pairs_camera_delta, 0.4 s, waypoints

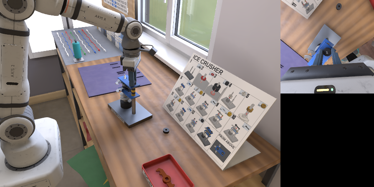R -31 -52 914, 1 84 54, -22 53 -82, 26. Camera 643, 0 -84 -54

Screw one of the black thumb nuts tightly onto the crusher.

position x=+0 y=-2 z=-1 rotation rx=-0.1 ry=+1.4 rz=+1.0 grip=+14
